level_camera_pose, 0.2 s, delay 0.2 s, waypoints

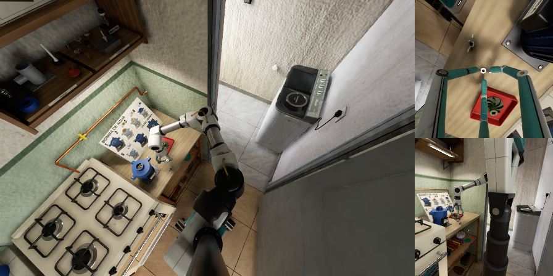R -314 1149 405, 0 100 0, -89 0 46, 32, tips 0 -22 199, 19 12 199, -19 12 200. Base. Camera 1983, 0 89 46, 100 0 0
R422787351500600500411500546032t500500500i500500500m500500500 B500500500

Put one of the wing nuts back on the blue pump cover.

R422792351500600500412500548033i501500500
